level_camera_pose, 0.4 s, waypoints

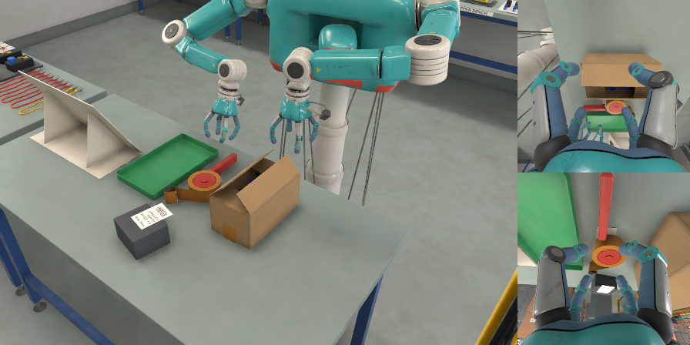R -116 807 1242, -20 94 -26, 25 -21 -95, 60, tips 0 -36 123, 36 0 123, 0 37 123, -37 0 123. L 103 676 1029, -1 100 0, 14 0 -99, 90, tips 0 52 123, 51 0 123, 0 -51 123, -51 0 123. Base. Camera 969, 1 61 79, 100 -1 0
R471702560480594474525479405060t500500500i500500500m500500500r500500500 L526669507499600500514500401090t500500500i500500500m500500500r500500500 B500500500

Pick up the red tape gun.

R471707564479594473517476404059i500500499r500500499 Lt500499500
